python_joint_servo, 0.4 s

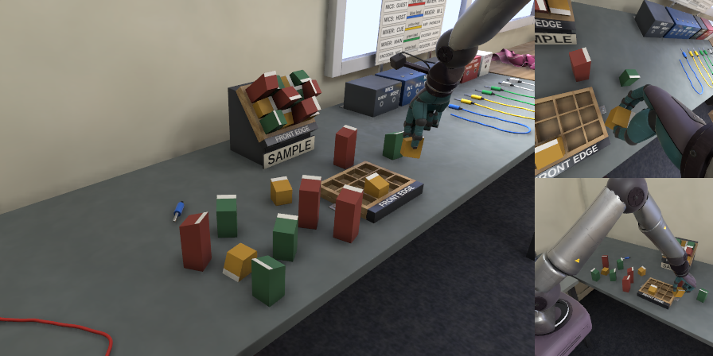R joints 36 50 9 90 -30 18 47, 563 -269 107, -6 24 -97, 64 -73 -22, 33, tips 15 23 124, 23 71 125, 6 71 125, -10 41 56, -22 41 51. Torso joints 755. Base. Camera 96 614 502, 65 -60 -46, -67 -74 0
arm.servo_j([0.625, 0.871, 0.155, 1.566, -0.531, 0.313, 0.822])
arm.gripper.move(0.033)
arm.move_thumb(0.015, 0.023, 0.124)
arm.move_index(0.023, 0.071, 0.125)
arm.move_middle(0.006, 0.071, 0.125)
arm.move_ring(-0.010, 0.041, 0.056)
arm.move_little(-0.022, 0.041, 0.051)
torso.move(0.755)
base.move(0.000, 0.000, 0.000)

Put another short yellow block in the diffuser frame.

arm.servo_j([0.618, 0.882, 0.241, 1.575, -0.628, 0.215, 0.628])
arm.gripper.move(0.018)
arm.move_thumb(0.016, 0.039, 0.120)
arm.move_index(0.022, 0.062, 0.123)
arm.move_middle(0.006, 0.063, 0.123)
arm.move_ring(-0.010, 0.043, 0.056)
arm.move_little(-0.021, 0.041, 0.051)
